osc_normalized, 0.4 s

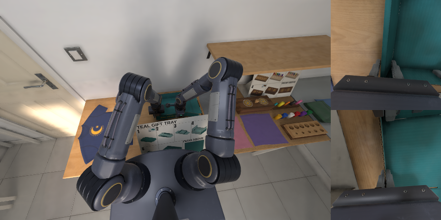R 458 -160 29, 0 8 -100, 100 2 0, 2. L 477 -5 28, 0 1 -100, 1 -100 -1, 31. Base. Head -8 58. Camera 41 -10 809, 52 -7 -85, -14 -99 0

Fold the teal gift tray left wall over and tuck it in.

[0.000, 0.000, 0.000, 0.000, 0.000, 0.000, 1.00, 0.004, 0.010, -0.035, 0.024, -0.001, -0.006, 0.70, 0.000, 0.000, 0.000, 0.000, 0.000]
